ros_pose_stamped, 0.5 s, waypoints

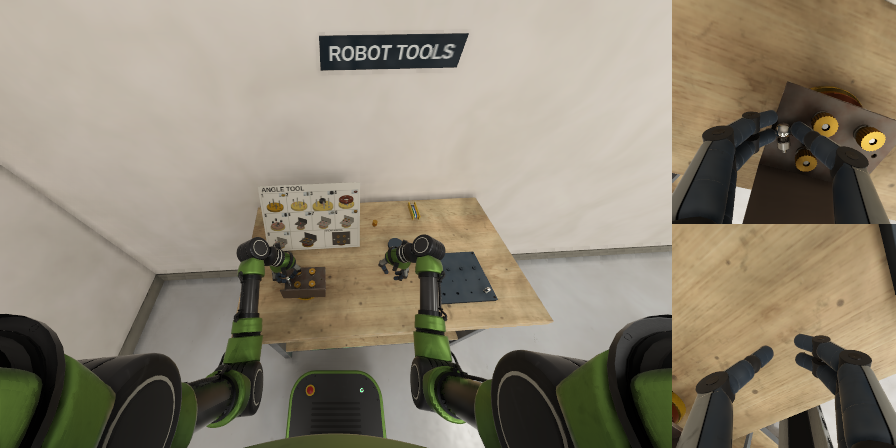R 502 -218 78, 0 0 -100, -40 -92 0, 23, tips 0 -20 146, 12 20 147, -12 20 147. L 491 189 69, 0 1 -100, 28 -96 -1, 15, tips 0 17 145, 12 -15 147, -12 -16 147. Base. Head 0 52. Camera 109 0 887, 62 0 -79, 0 -100 0
right_pose: {position: {x: 0.5019, y: -0.2181, z: 0.0775}, orientation: {x: 0.979, y: -0.202, z: 0.000, w: 0.001}}
right_gripper: {position: 0.0228}
right_thumb: {thumb_x: 0.0000, thumb_y: -0.0204, thumb_z: 0.1458}
right_index: {index_x: 0.0115, index_y: 0.0195, index_z: 0.1465}
right_middle: {middle_x: -0.0115, middle_y: 0.0196, middle_z: 0.1466}
left_pose: {position: {x: 0.4906, y: 0.1891, z: 0.0692}, orientation: {x: -0.990, y: -0.140, z: -0.001, w: 0.004}}
left_gripper: {position: 0.0150}
left_thumb: {thumb_x: 0.0000, thumb_y: 0.0166, thumb_z: 0.1454}
left_index: {index_x: 0.0115, index_y: -0.0155, index_z: 0.1469}
left_middle: {middle_x: -0.0115, middle_y: -0.0157, middle_z: 0.1468}
base: {forward: 0.0000, left: 0.0000, turn_left: 0.000}
head: {pan: 0.001, tilt: 0.901}

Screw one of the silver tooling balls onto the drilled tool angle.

right_pose: {position: {x: 0.5020, y: -0.2181, z: 0.0775}, orientation: {x: 0.979, y: -0.202, z: -0.001, w: 0.001}}
right_gripper: {position: 0.0226}
right_index: {index_x: 0.0115, index_y: 0.0198, index_z: 0.1465}
right_middle: {middle_x: -0.0115, middle_y: 0.0197, middle_z: 0.1465}
left_pose: {position: {x: 0.4874, y: 0.1864, z: 0.0675}, orientation: {x: -0.995, y: -0.102, z: -0.001, w: -0.001}}
left_thumb: {thumb_x: 0.0000, thumb_y: 0.0162, thumb_z: 0.1453}
left_index: {index_x: 0.0115, index_y: -0.0160, index_z: 0.1469}
left_middle: {middle_x: -0.0115, middle_y: -0.0153, middle_z: 0.1467}
base: {forward: 0.0002, left: -0.0001, turn_left: 0.000}
head: {pan: -0.001, tilt: 0.901}
